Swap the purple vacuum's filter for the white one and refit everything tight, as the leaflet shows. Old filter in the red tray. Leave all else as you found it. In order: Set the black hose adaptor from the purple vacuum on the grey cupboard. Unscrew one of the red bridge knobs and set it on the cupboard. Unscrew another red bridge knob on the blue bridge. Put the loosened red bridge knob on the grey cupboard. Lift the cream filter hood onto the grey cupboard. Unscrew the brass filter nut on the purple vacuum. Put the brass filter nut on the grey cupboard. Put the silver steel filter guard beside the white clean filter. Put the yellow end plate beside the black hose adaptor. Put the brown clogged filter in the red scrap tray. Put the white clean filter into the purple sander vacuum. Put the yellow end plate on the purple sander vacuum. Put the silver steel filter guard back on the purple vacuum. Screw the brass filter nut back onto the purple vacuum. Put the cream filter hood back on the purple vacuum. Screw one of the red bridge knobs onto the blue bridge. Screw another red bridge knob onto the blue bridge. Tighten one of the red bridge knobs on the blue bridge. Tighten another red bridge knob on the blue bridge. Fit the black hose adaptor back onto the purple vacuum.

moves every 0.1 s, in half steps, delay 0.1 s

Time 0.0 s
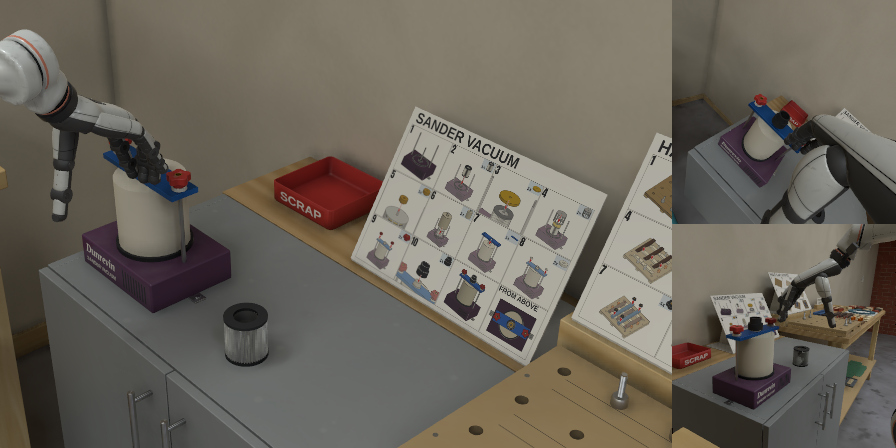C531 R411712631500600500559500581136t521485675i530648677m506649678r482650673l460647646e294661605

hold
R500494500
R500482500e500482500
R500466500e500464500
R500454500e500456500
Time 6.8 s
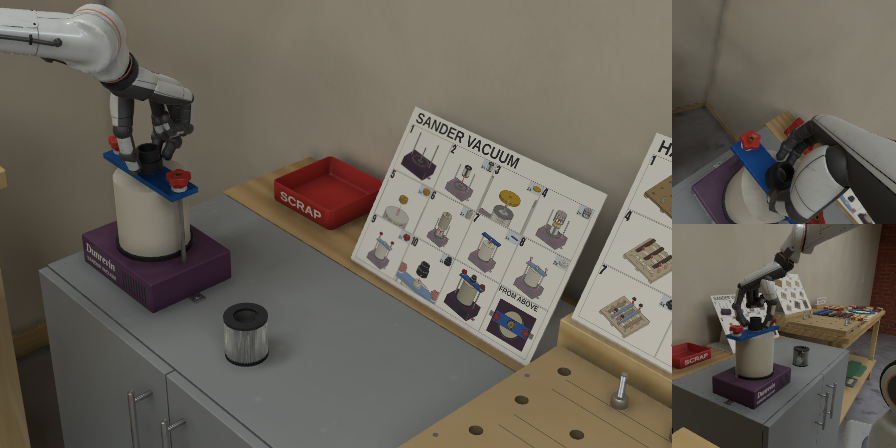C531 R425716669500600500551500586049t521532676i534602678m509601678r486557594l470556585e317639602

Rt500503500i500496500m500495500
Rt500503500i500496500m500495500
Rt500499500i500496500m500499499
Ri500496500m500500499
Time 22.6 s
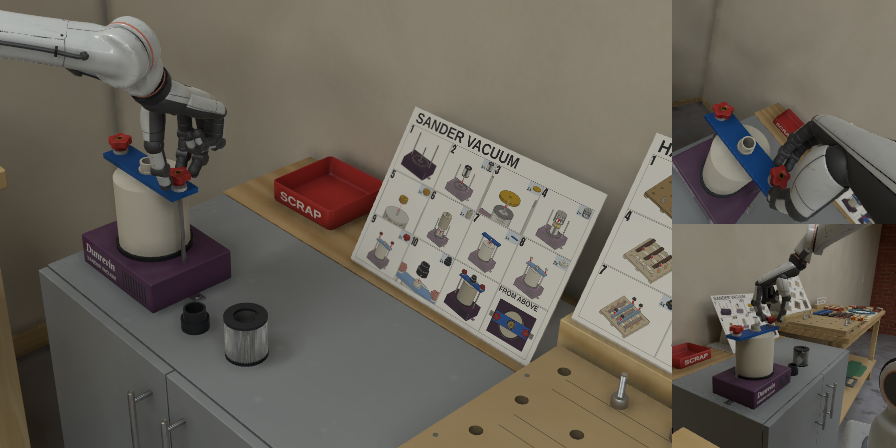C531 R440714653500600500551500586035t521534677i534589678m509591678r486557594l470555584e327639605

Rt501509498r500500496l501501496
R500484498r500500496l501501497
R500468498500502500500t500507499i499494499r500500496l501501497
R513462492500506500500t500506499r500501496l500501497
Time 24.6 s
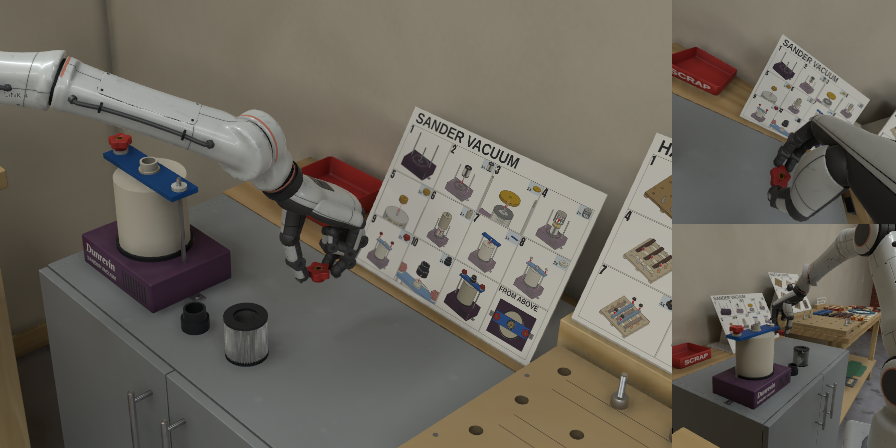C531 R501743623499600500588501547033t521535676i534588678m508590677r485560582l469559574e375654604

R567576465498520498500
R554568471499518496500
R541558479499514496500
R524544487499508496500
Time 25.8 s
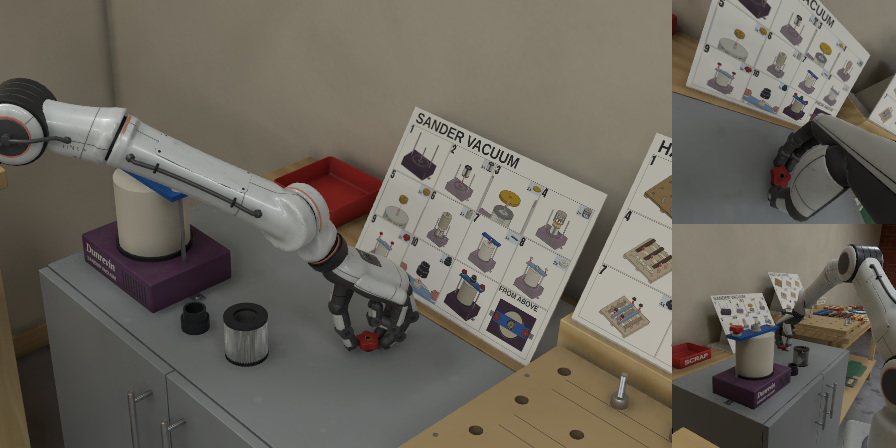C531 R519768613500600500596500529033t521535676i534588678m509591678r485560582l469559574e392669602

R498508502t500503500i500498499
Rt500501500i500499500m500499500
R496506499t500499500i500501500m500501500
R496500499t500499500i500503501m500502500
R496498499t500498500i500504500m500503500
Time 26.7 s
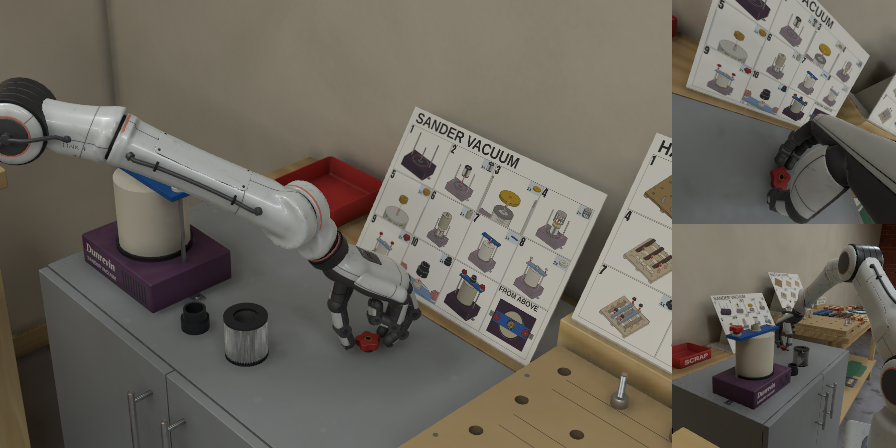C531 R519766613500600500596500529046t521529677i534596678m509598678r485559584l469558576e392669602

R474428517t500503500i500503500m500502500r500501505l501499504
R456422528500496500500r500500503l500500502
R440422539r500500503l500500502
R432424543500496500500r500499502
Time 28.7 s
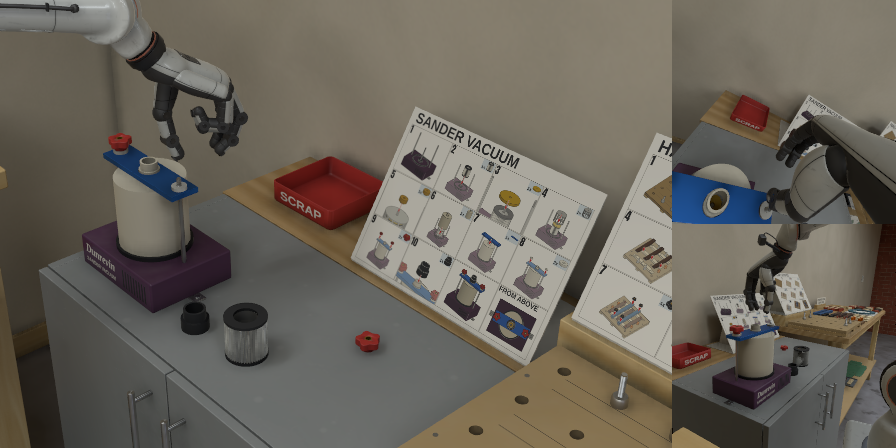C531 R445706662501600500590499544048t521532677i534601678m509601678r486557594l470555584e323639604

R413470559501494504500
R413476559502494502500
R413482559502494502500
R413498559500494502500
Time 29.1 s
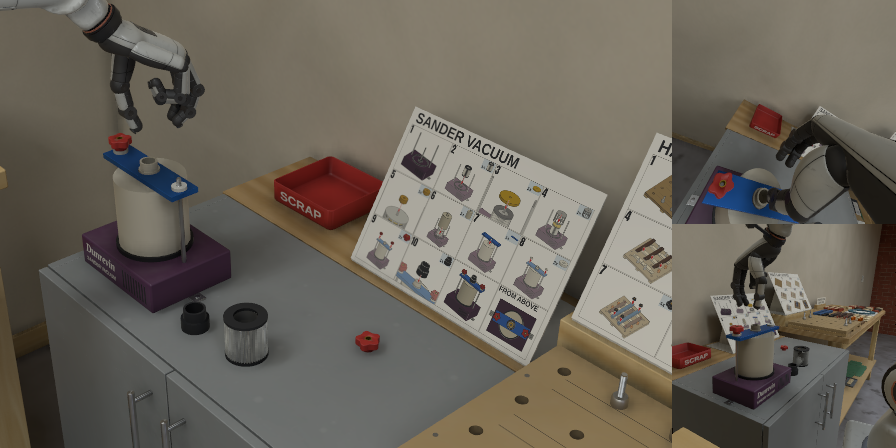C531 R426700675501600500588499548048t521532677i534601678m509601678r486557594l470555584e314640598

R420512556
R442530539501496504500
R465542524501496504500
R485538510
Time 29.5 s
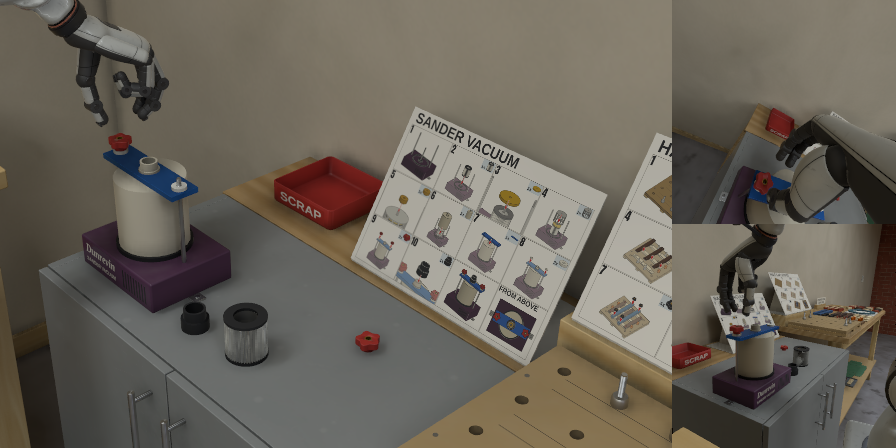C531 R411704684501600500586500550048t521532677i534601678m509601678r486557594l470555584e311641592

R496526503
R500512500
hold
hold
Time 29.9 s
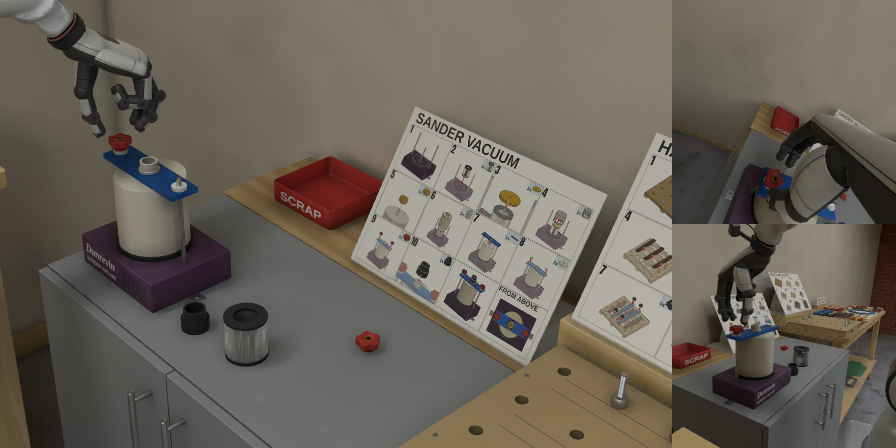C531 R410709685500600500586500551048t521532677i534601678m509601678r486557594l470555584e312641591

hold
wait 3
R500514498
R500528498t500503500i500496500m500498500
R500532498t500505500i500494500m500495500
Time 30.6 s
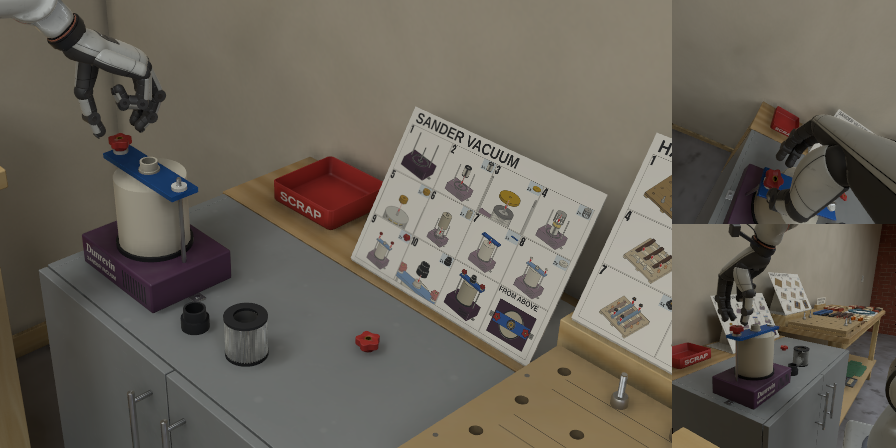C531 R410711685500600500586500551048t521532677i534601678m509601678r486557594l470555584e312641591

R500528500t500505500i500494500
R500516500t500504500i500494500m500495500
Rt500499500i500494500m500495500
Ri500494500
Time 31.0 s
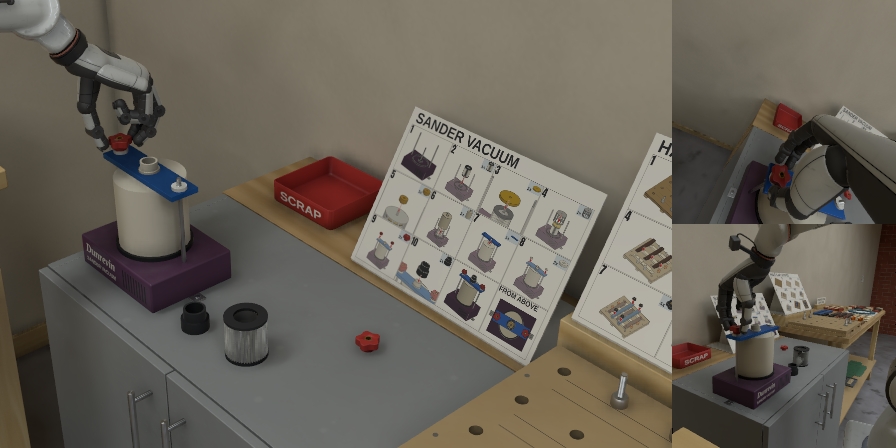C531 R410715685500600500586501551038t521536677i534594678m509596678r486557594l470555584e312641592

R500500500500496500500i500499500m500495500
R498500498500480500500m500495500
R498500498500462500500t500502500i499497499m501500500
R498500498502454500500t501514497i499490498m500495498r500500498l500501498
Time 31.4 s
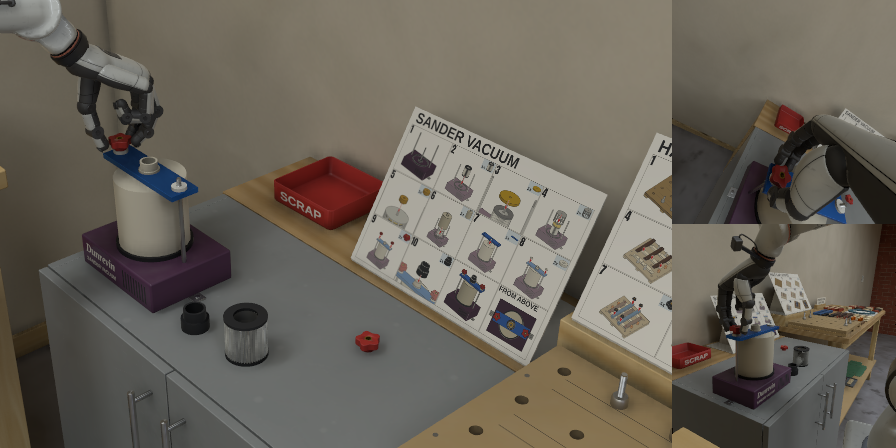C531 R410715685500600500582500557036t521534677i534592679m508591678r486557594l470555584e312641592

R500500500502450500500t502527493i498484496m500489495r500500496l501500496
R500500498502450502500t503534489i497480494m499485493r500500496l501501496
R500500498502450502500r500500496l501501496
R500498500502448502500t503534489i497480493m499484494r500500496l501501496
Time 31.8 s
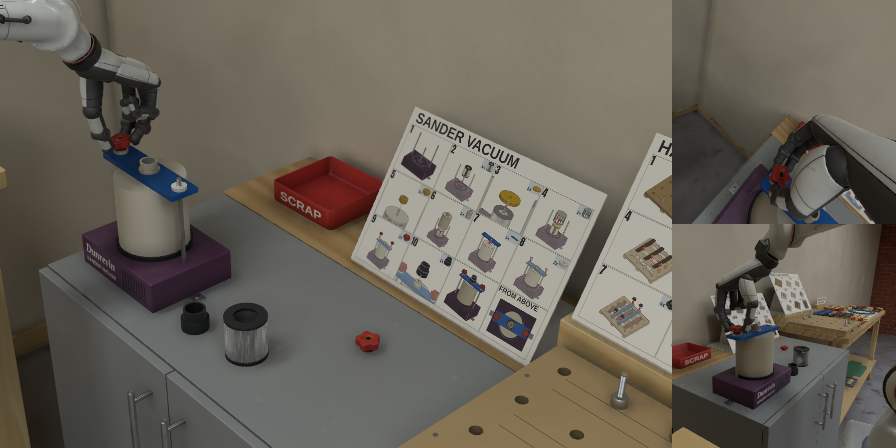C531 R410716685500600499557500582030t521538676i534590678m509590677r486557590l470556581e312640596

R500498500502444500500m500485494r500501496
R500498500502438500500r500501496l500501497
R500498500500434502500i496481494r500501496l500501497
R500498500500446502500t501518495i498490497m500492497r500500499l500500499
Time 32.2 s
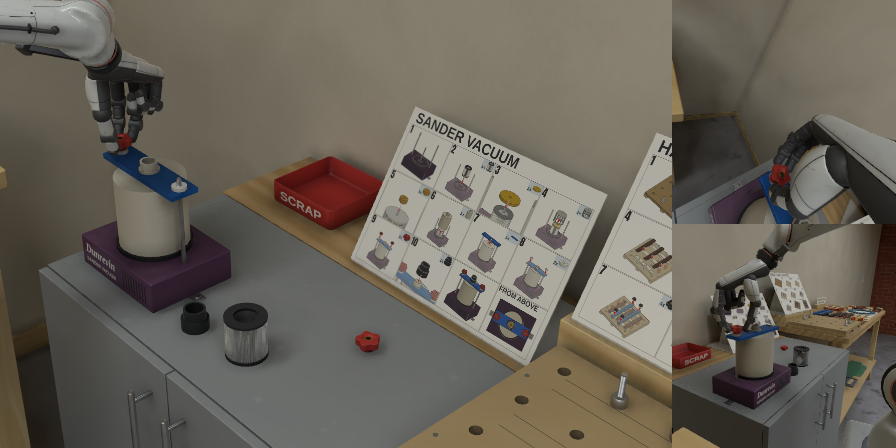C531 R410716685501600500518500598030t521538676i535589678m509589677r486558585l470557577e320639602

R502496498500472502500t501500500i500499500m499500500r500499502l501499502
R500496500t500499500i500501500m499501500
R500500502t499499500i500501500m500502500r500500502
R499502506t499499500i500502500m500502500
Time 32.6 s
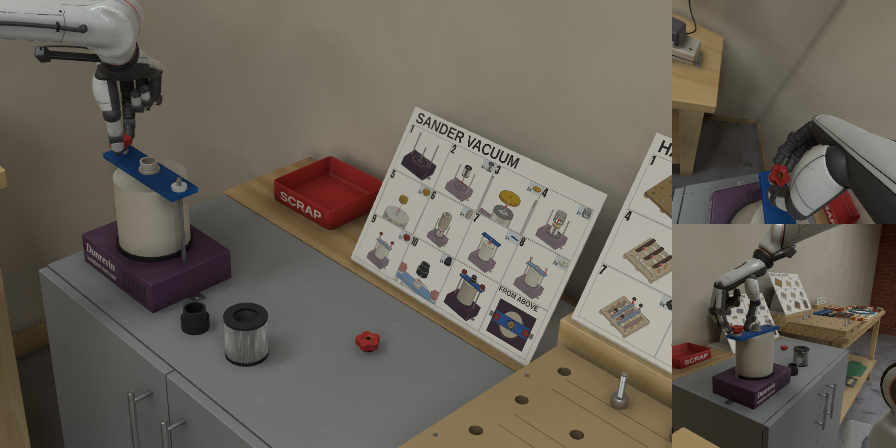C531 R410715685500600500493500600033t522536677i535590679m508590678r486557586l470557577e327639606

R499502510t499499500i500503500m500503500
R510502519500502500500t499495499i499511499m500509500r500500503l500500502
R526502532500506500500t499496499i499509499l500499505
R529502542500508500500m501506500r500500503l500499505
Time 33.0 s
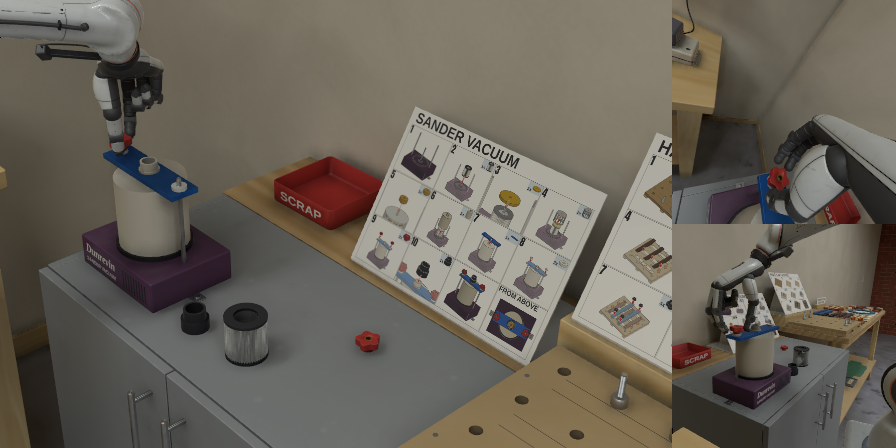C531 R411715688500600500494500600046t523528677i535595678m508595678r486557587l470557578e328639606

R518500551502508500500t499506499r500500503l500499503
R493500552502508500500t501511499r500500503l500500502
R472500545502508500500t505513499m500501500r499500503l500500502
R457498521502508500500t510512500
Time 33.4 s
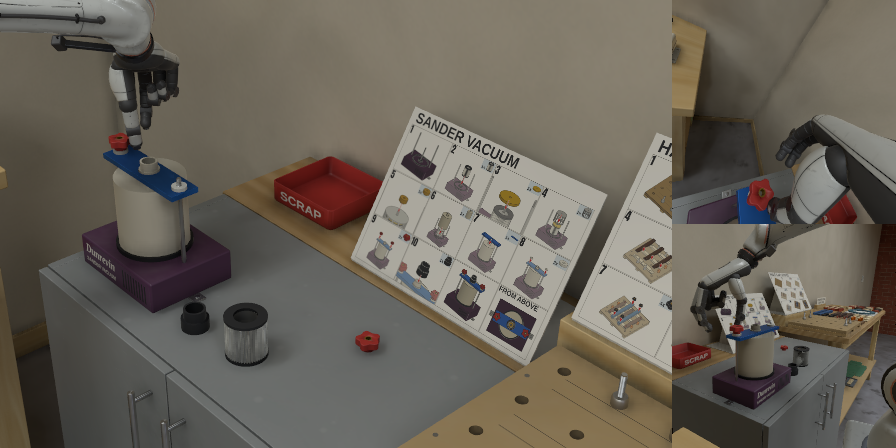C531 R415716697500600499499501600058t513522676i534601678m509601678r486557592l470555583e334639610

R450498493502510500500t512506501i499500500
R460500468502510498500t511498502r500500501
R479502449500510498500t508492502
R505504446500510500500t503488502
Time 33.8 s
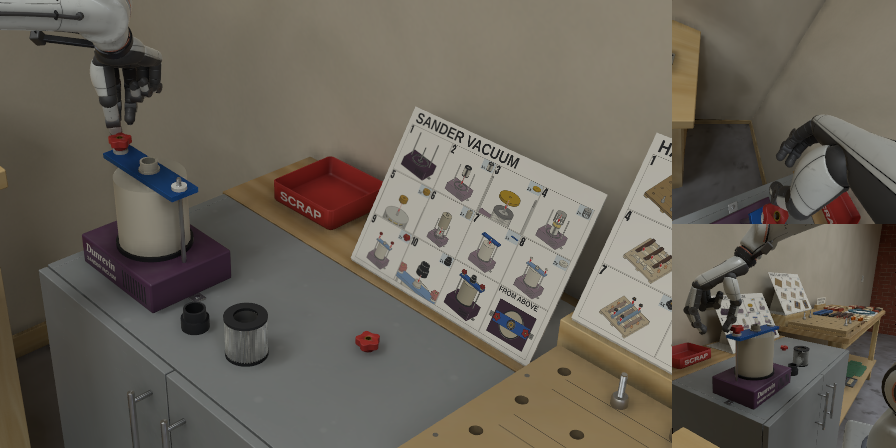C531 R406715698500600500504500600038t524542675i533601678m509601678r486557593l469556585e327639606

R527504451500508500500t496486502
R542502471500508500500t492487502
R553502497498506500500t490489502
R545504524498506500500t488498500
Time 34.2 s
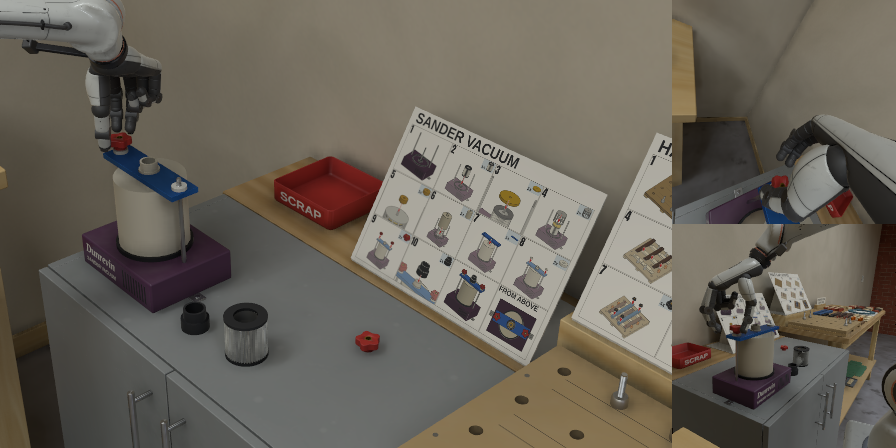C531 R410715689500600501511499599055t533525677i533601678m509601678r486557594l469556585e324639604

R528504544500508500500t488507499
R503502551502508498500t491513499
R480500546502508498500t499516499
R462500527500508500500t506515500
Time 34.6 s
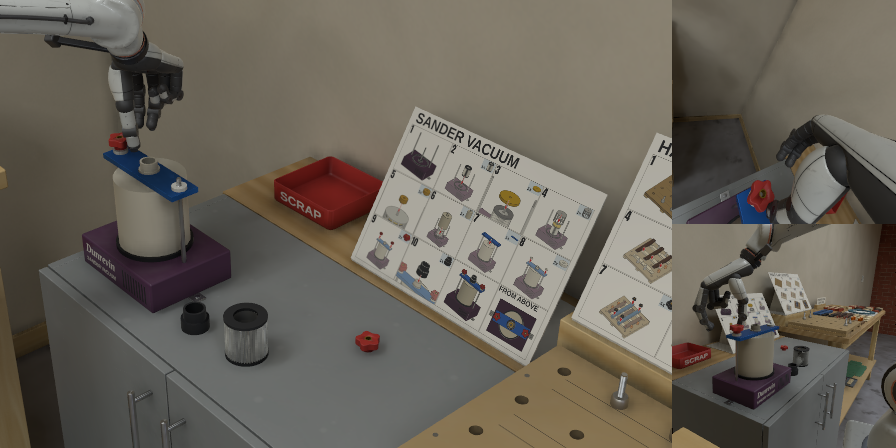C531 R417716696500600499516501599062t512518676i533601678m509601678r486557594l469556585e330639608

R451500504500510500500t513511500
R455500476502510500500t513502501
R470502454502510500500t512494502
R493504443500510500500t507486503
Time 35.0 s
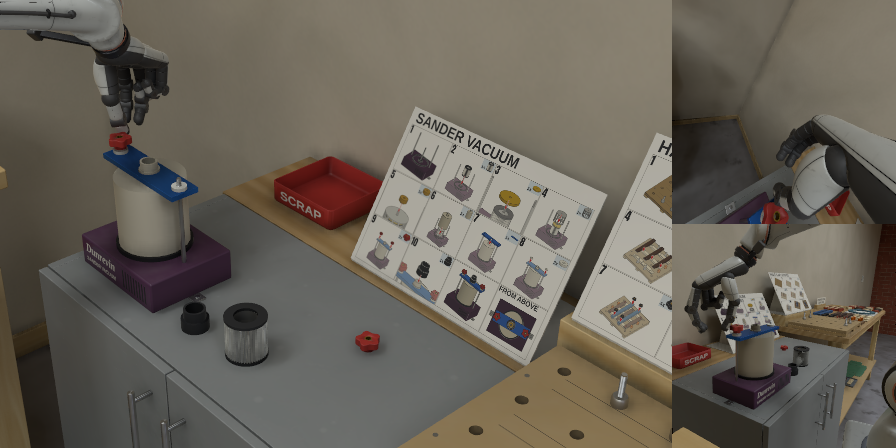C531 R409715699500600500521500598035t519545674i533601678m509601678r486557594l469556585e325639605

R517506446500508500500t500481503
R539504463500508500500t494481503
R554502487498508498500t490485502
R546504504t489495500
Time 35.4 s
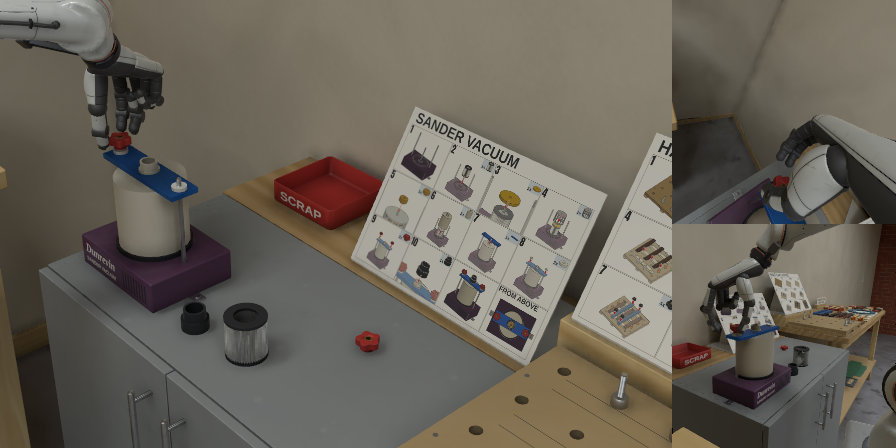C531 R410715689500600500528500596053t534527677i533601678m509601678r486557594l469556585e320639602

R524504505500502500500t488505499
Rt491510499
Rt494511499
Rt498511499
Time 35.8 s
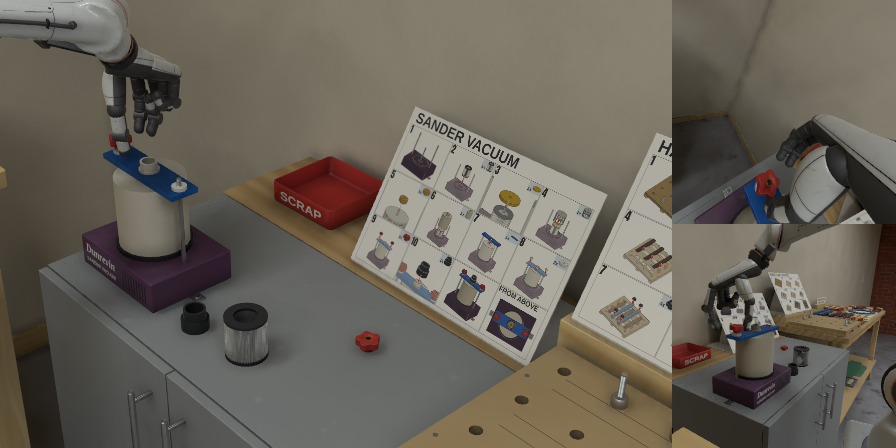C531 R416716690499600500531500595060t519520677i533601678m509601678r486557594l469556585e324639604

R503500510t501510499
R512500530500504500500t503510499
R508500545500508500500t505510499
R490500547500508500500t508510499
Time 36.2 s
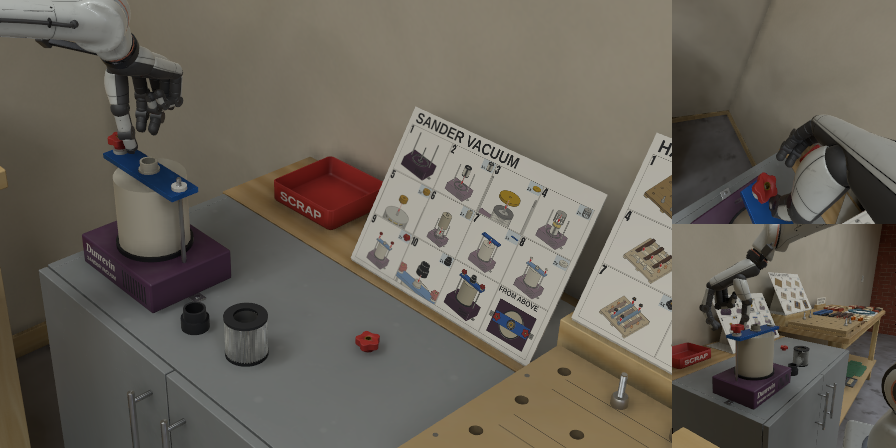C531 R418716692500600500531500595054t513526676i533601678m509601678r486557594l469556585e326639605

R470498532500508500500t509506500
R456500510500510500500t510501501
R453502486502510498500t509495502
R465502461502508498500t507490502
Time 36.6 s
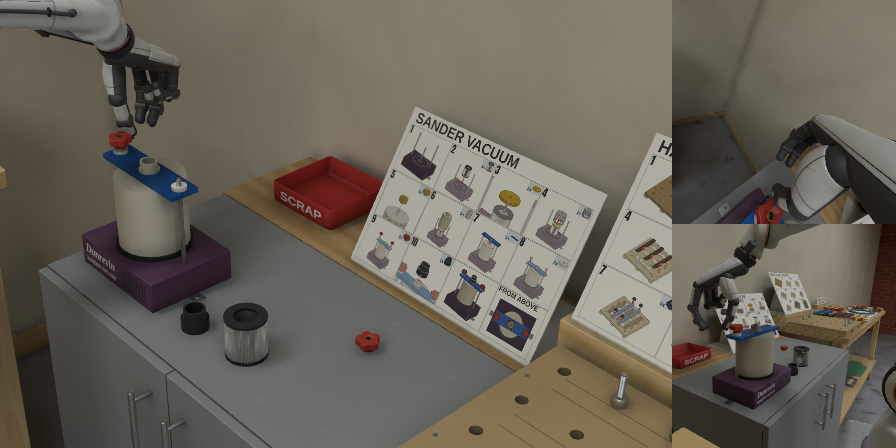C531 R414715699500600499537501593038t520542674i533601678m509601678r486557594l469556585e325639605

R483502447500508500500t502485503
R509502447500508500500t496484502
R530502460500508500500t492486502
R547502478498506500500t489490501
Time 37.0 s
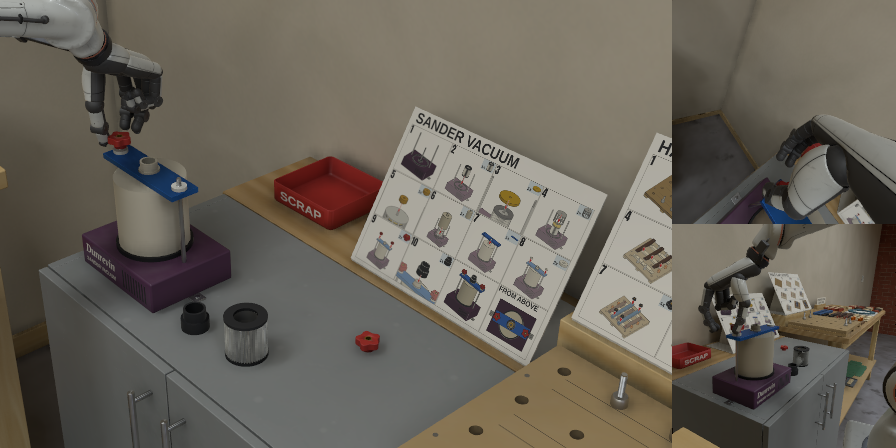C531 R409715691500600500542500591048t533532677i533601678m509601678r486557594l469556585e317639599

R552502503498506500500t488498500
R545502528500508500500t490506499
R524500544500508500500t496511499
R500500548500508500500t502511499
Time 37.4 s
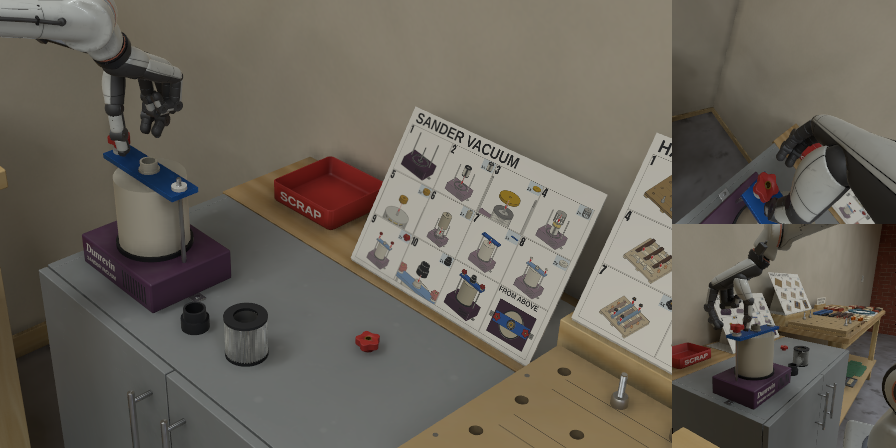C531 R420716692500600500548500588060t514519677i533601678m509601678r486557594l469556585e325639604

R475500539500506498500t507511499
R455502518t510506500
R448504493502504500500t511498501
R454504468t509491502
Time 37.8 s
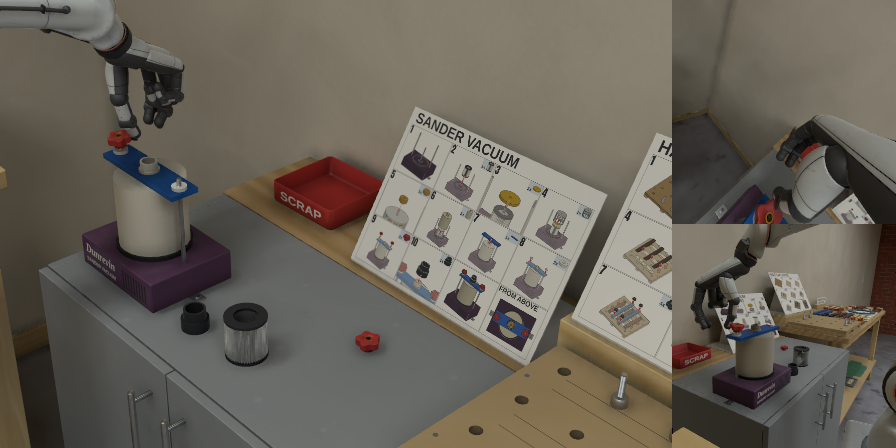C531 R416715699500600499550501587040t515540674i533601678m509601678r486557594l469556585e324639604

R473504448t504485503
R496502439t498485502
R509498445t494501501i500496500m500496500
R505492464t493502500
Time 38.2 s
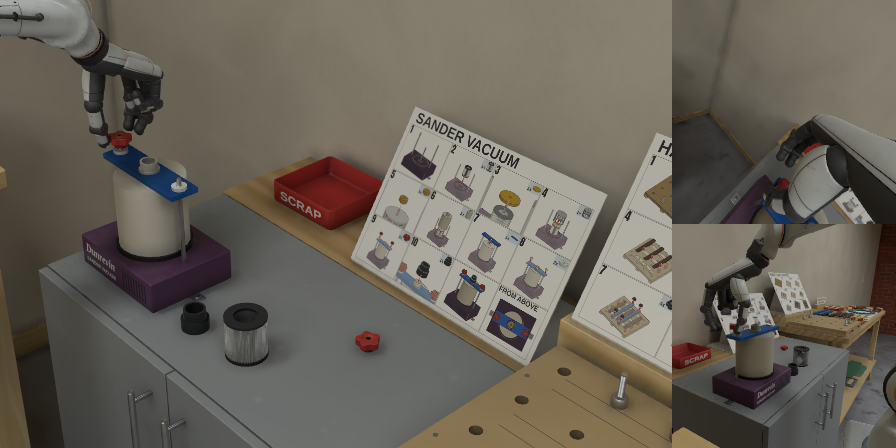C531 R410715690500600500551500586053t528527677i533601678m509601678r486557594l469556585e316640598

R496490481i500496500m500496500
R495494493i500496500m500496500
Rm500496500
R500500498i500496500m500496500
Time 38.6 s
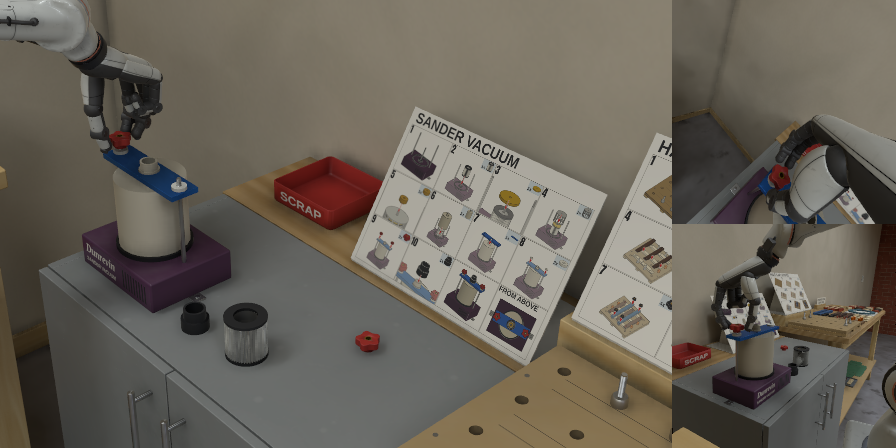C531 R410714685500600501551500586045t522530677i533596678m509596678r486557594l469556585e313640597

Ri500496500m500496500
Ri500496500m500496500
Ri500496500m500501500
Rt500503500i500501500m500499500
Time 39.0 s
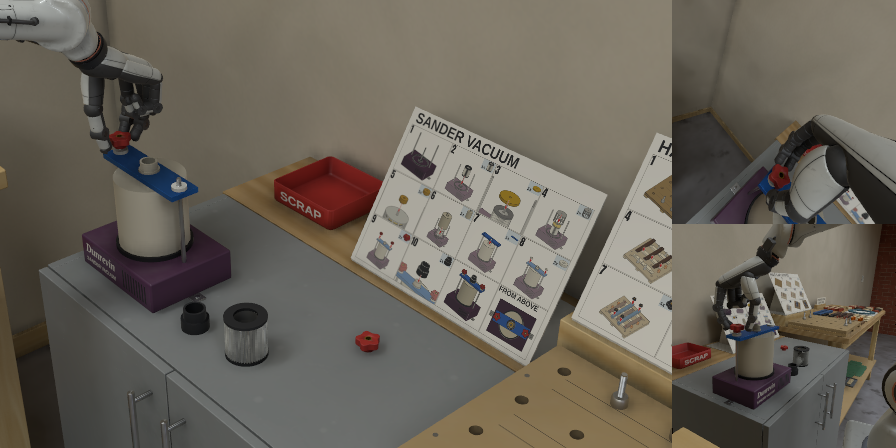C531 R410714685500600500551500586041t522529677i533591678m509592678r486557594l469556585e313640597

Rt500507499i500500499m500498499r500500499l501500499
Rt500511498i500497499m500495498r500500496l501501497
Rt500513498i499495499m500494498r500500496l501501496
Rt500507499r500500496l501501496
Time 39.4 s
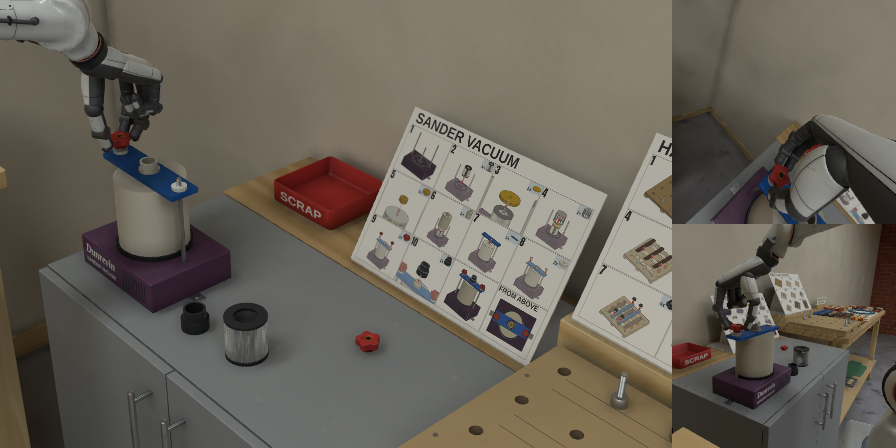C531 R410714685500600500551500586034t522535676i534591677m509592677r486557592l470556583e313640597

Rr500500496l501501496
Ri500496499r500501496
Rr500501496l500501497
Rr500501496l500501497
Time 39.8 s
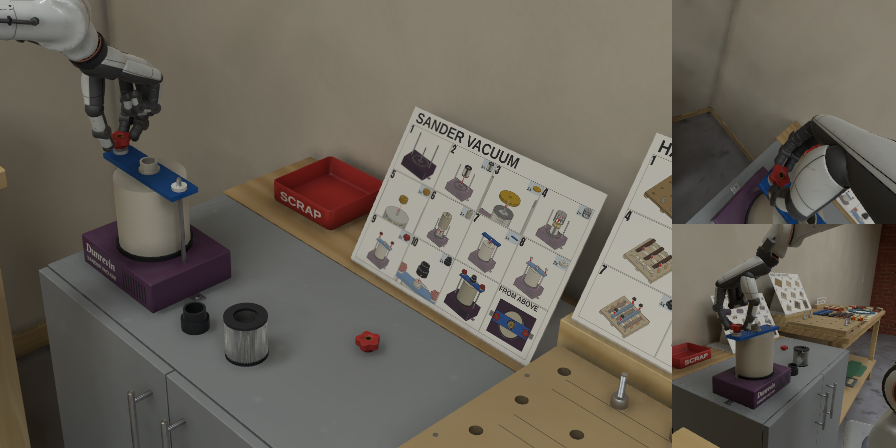C531 R410714685500600500551500586033t522536676i533590677m509591677r486557587l470557578e313640597

hold
Rr500501496l500501497
R498498498
hold
